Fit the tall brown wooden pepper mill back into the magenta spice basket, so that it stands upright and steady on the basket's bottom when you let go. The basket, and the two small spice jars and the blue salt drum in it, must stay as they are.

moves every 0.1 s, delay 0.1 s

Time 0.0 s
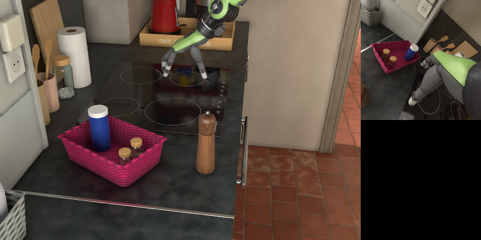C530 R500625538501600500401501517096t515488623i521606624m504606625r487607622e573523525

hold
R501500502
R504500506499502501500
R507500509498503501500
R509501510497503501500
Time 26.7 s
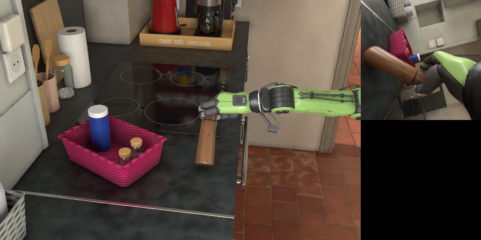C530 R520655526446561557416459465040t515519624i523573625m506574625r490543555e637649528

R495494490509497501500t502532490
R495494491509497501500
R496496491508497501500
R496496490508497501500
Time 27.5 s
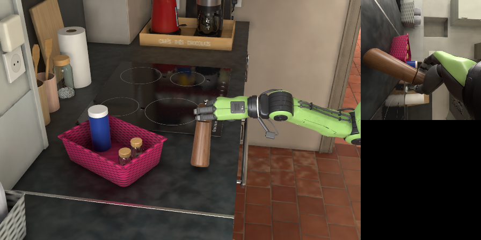C530 R516651518441545567419470449039t514519624i523573625m506574625r490543555e631662514

R496498491508498500500
R497498490508498500500
R497498490507498500500
R497498491507498500500
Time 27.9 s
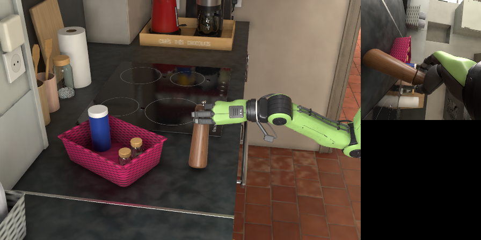C530 R514650514439537570421476444039t514519624i523573625m506574625r490543555e628667506

R497498491507499499500
R497498490507499499500
R498499490507498499500t504532491
R498499491507498499500
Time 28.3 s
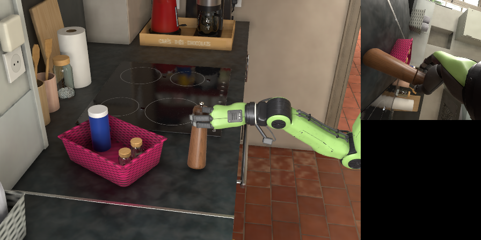C530 R512650510438530573422484440039t514519624i523573625m506574625r490543555e625671498

R498499491506498499500
R498500491506499499500
R498500491506498499500
R499500491506498499500
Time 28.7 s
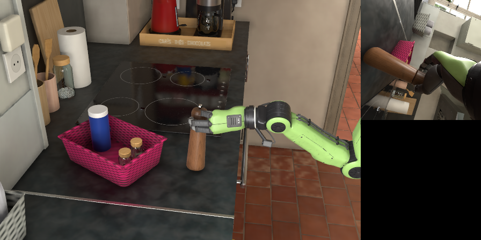C530 R511649507437524574423491437040t515519624i523573625m506574625r490543555e623674491

R499500491506499499500
R498500491506499499500
R497499491506499499500
R497500492505499498500
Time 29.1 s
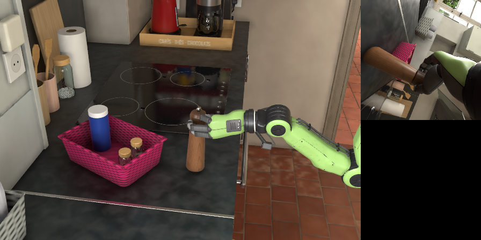C530 R510649503436519575424498435040t515519624i523573625m506574625r490543555e621676484

R499500495503499499500
hold
hold
R500500499500500500500
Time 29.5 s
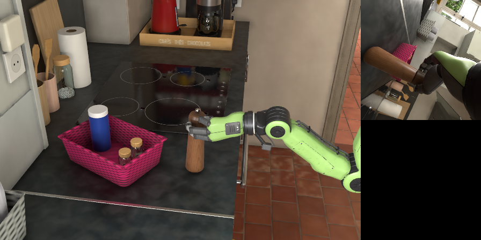C530 R510649502436517575424501435040t515519624i523573625m506574625r490543555e620676481

R500500499
R500499500
R500496501
R500494501
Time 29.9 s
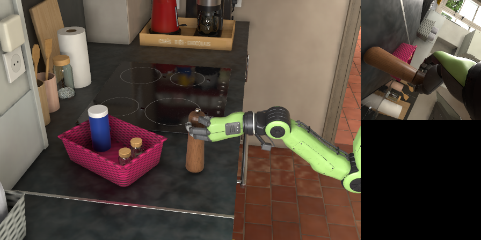C530 R510649502436517575424501435040t515519624i523573625m506574625r490543555e620676481

R501492501
R501490500
R500489499500500500500
R499489499
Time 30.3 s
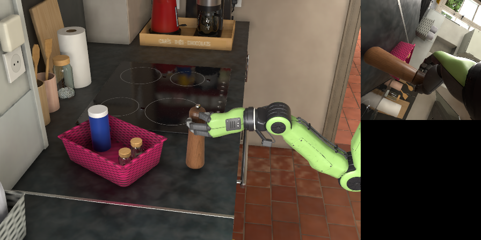C530 R510645502436517575424501435040t515519624i523573625m506574625r490543555e618676482

R499489499501500500500
R499487499t501532490i499484497
R499486499500501500500
R498485500
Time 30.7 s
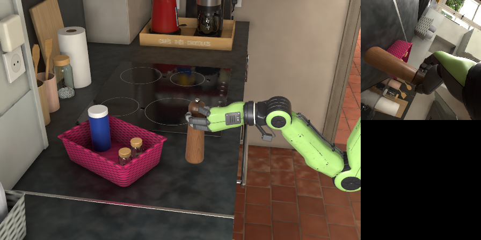C530 R509640502437517576423502436040t515519624i524573626m506574625r490543555e613675482

R497483500500501499500
R497483499
R496482499
R495482499501500500500
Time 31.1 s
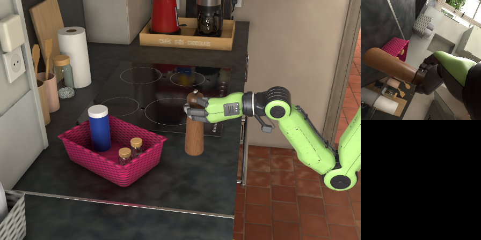C530 R508633502438517576423502437039t515519624i524573626m506574625r490543555e605674482

R494482500
R492483500
R489485500500500500500
R487487500
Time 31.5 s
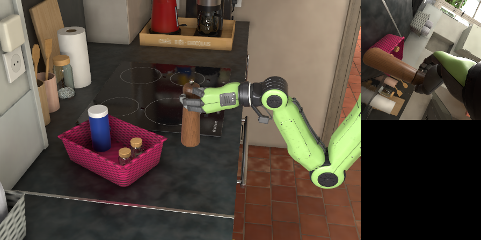C530 R504626502438517577422503437039t515519624i524573626m506574625r490543555e596672481

R484488501501500499500
R481489502
R480491502
R480494502
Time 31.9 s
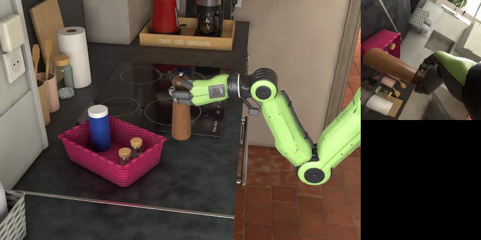C530 R496622503438517577422504437039t515519624i524573626m506574625r490543555e586668481

R480496502
R479497501
R478498501
R478498501500499501500
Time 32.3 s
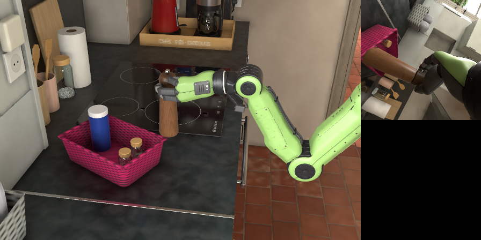C530 R487620504438517577423504437039t515519624i524573626m506574625r490543555e580664481

R477498501
R476499502
R476499501
R476499500
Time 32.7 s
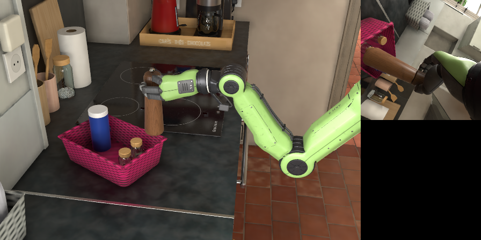C530 R476620506437516576423504436039t515519624i524573626m506574625r490543555e574661480

R476499500500499500500
R477499500
R478499500
R479500500
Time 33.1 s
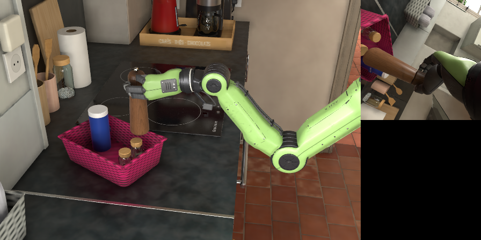C530 R466620506437516576424504436039t515519624i524573626m506574625r490543555e568656480

R479500500500499500500
R480499500
R480500500
R481500500
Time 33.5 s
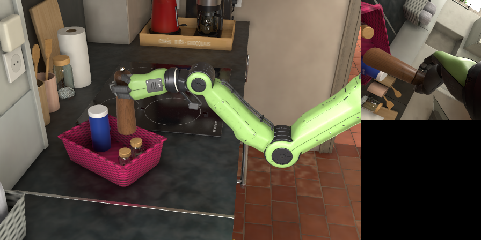C530 R457620507436517575424504435039t515519624i524573626m506574625r490543555e563651480

R482501500
R484501500
R485502500
R487503500
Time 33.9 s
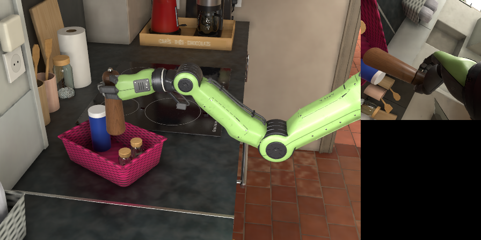C530 R449621508436517575424504435039t515519624i524573626m506574625r490543555e559647480

R489504500t503532491i498484496
R491506500
R493507500
R494508500
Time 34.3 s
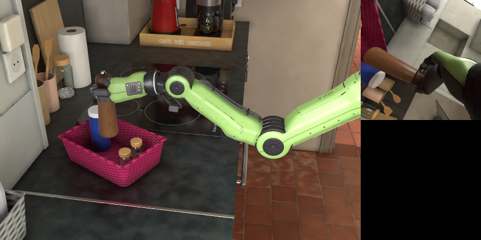C530 R445624509436517575424504435040t515519624i523573626m506574625r490543555e558645480

R496508500500500500500
R498508500
R500508500
R500507500
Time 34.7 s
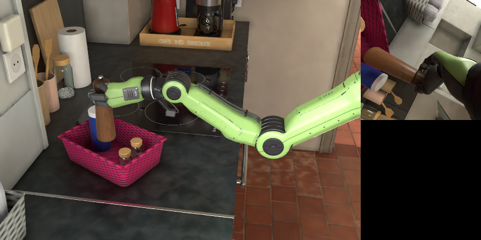C530 R444628509436517575425504435040t515519624i523573626m506574625r490543555e558646480

R500506500
R500505500
R500503500
hold
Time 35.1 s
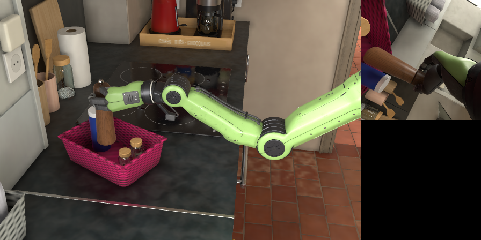C530 R444630509436517575424504435040t515519624i523573626m506574625r490543555e559646480

hold
hold
R501501499
R501504499
R501507499
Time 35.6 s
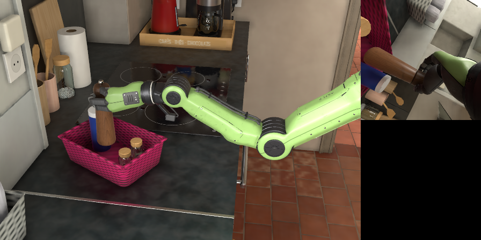C530 R444631509436517575425504435040t515519624i523573626m506574625r490543555e559647480

R501510499
R501512499500500499500
R501512498
R500513499t501532490
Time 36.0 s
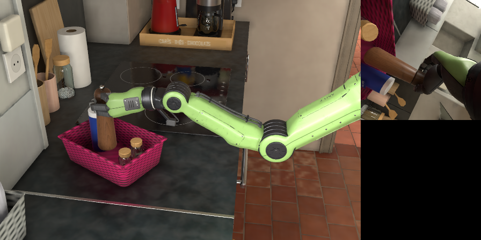C530 R444636509436517575425504434040t515519624i523573626m506574625r490543555e560649479

R499514500
R500514500
R501513500501500500500
R501512499
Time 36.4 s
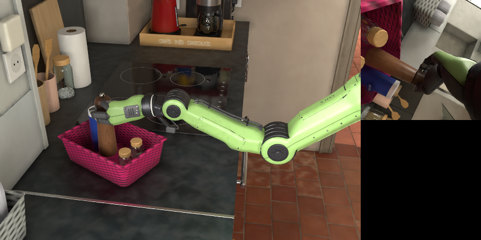C530 R444642509436517575425504434039t515519624i523573626m506574625r490543555e562650479

R501510499
R501509499
R500508500
R500506500
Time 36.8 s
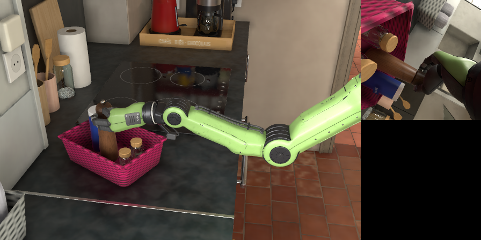C530 R444647508436517575425505434039t515519624i523573626m506574625r490543555e563651479

R500505500
R500504499
R500503499
R500502499
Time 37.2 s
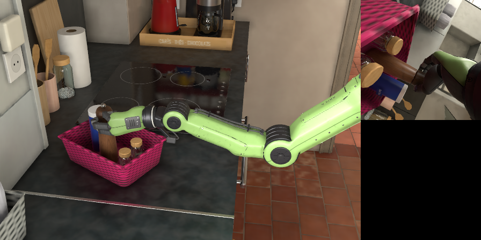C530 R444649508436517575425505434039t515519624i523573626m506574625r490543555e563652478

R500502499
hold
R500500500
hold
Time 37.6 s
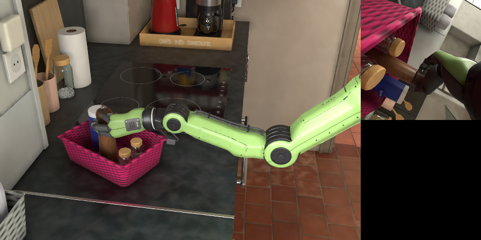C530 R444650508436517575425505434040t515519624i523573626m506574625r490543555e563652478

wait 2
R501500500t501524494i499488497m500488497
Rt500508499i500496499m500496499
Rt500499500i500501500m500501500
Rt500498500i500502500m500502500
R500500500500500499500t500497500i500503500m500503500
Rt500497500i500504500m500504500
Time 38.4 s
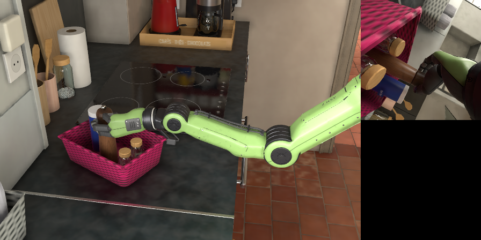C530 R444650508436517575425505434046t515516624i523576625m506577626r490543555e563652479

Rt500489500i500511500m500511500r500498504
Rt500482500i500518500m500518500r500499505
Ri500516500r500500507
Rr500499506
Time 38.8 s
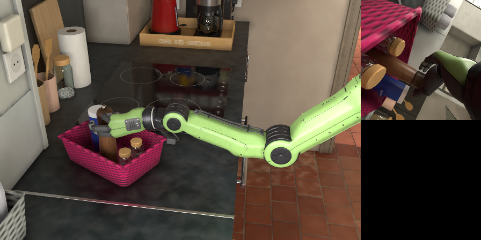C530 R444650508436517575425505434078t515500625i523593626m506593626r490542560e563652479

Rr500499505
Rr500498503
Rr500499502
Rt500501500
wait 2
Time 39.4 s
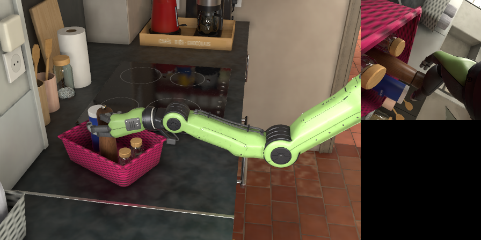C530 R444650508436517575425505434083t515498625i523596626m506596626r490540566e563652479

R498500501
R496499503
R495498505500501500500
R495499506
R494497506
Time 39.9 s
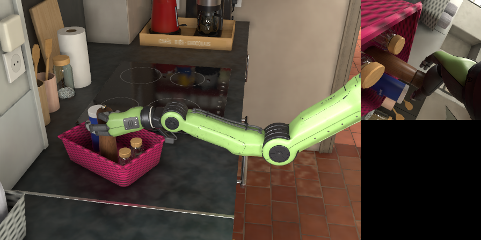C530 R442650510436517575424505435083t515498625i523596626m506596626r490540566e561649480

R494496506500501500500
R494496507
R494496507500501500500
R496494506
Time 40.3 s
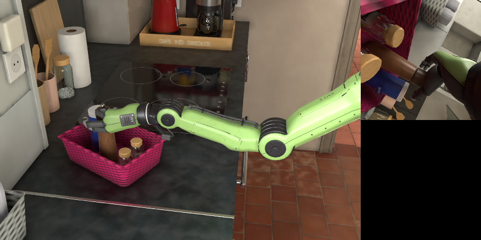C530 R440648513437517576424505436083t515498625i523596626m506596626r490540566e558646481

R498493505500501500500
R499491504
R501491502
R505490500
